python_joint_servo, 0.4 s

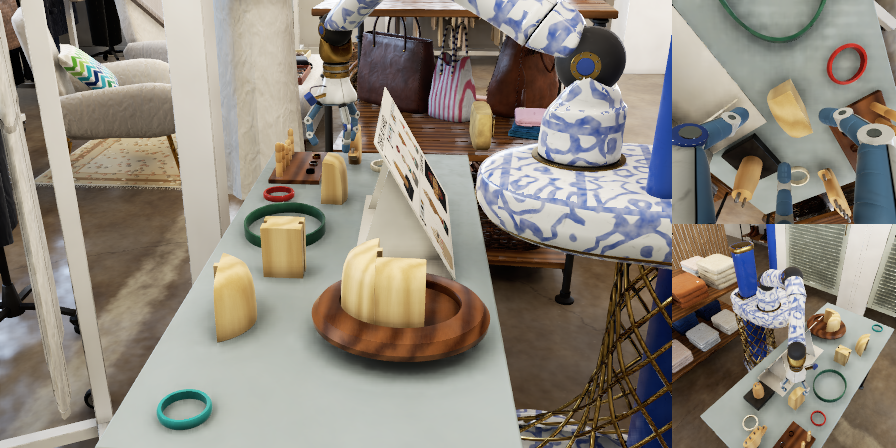R joints 10 57 -28 74 29 56 11, 570 -255 145, 0 0 -100, 58 -81 0, 88, tips 0 -53 147, 45 26 146, -45 26 146. Torso joints 594. Base. Camera 154 1281 631, 24 -88 -40, -97 -26 -1
arm.servo_j([0.179, 0.993, -0.495, 1.292, 0.500, 0.981, 0.187])
arm.gripper.move(0.088)
arm.move_thumb(0.000, -0.053, 0.147)
arm.move_index(0.045, 0.026, 0.146)
arm.move_middle(-0.045, 0.026, 0.146)
torso.move(0.594)
base.move(0.000, 0.000, 0.000)

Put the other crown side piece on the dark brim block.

arm.servo_j([0.182, 1.006, -0.487, 1.298, 0.506, 0.955, 0.181])
arm.move_thumb(0.000, -0.052, 0.146)
arm.move_index(0.044, 0.025, 0.146)
arm.move_middle(-0.044, 0.025, 0.146)
